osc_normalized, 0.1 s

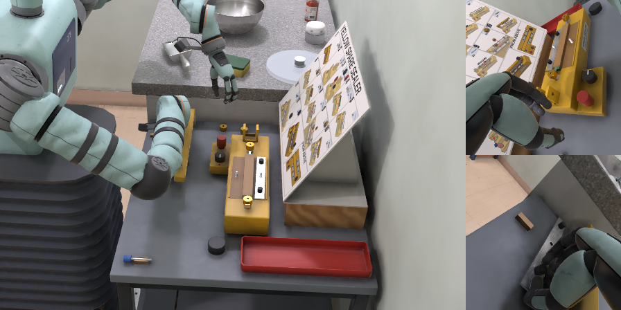R 318 146 802, 0 0 -100, -2 100 0, 10, tips 14 23 90, 14 55 92, 5 37 62. L 445 177 951, 0 -1 -100, -70 72 0, 29, tips 12 -19 105, 18 -60 105, 4 -60 106. Base. Camera 491 -1170 1769, -1 80 -60, 100 4 4

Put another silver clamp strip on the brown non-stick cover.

[0.000, 0.000, 0.000, 0.000, 0.000, 0.000, 0.81, 0.000, 0.020, 0.000, 0.001, -0.018, 0.000, 0.000, 0.000, 0.000, 0.012, 0.009, -0.022, -0.001, 0.001, 0.056, 0.28, 0.000, 0.000, 0.000, 0.000, 0.000, 0.000, 0.000, 0.000, 0.000, 0.000, 0.000, 0.000]
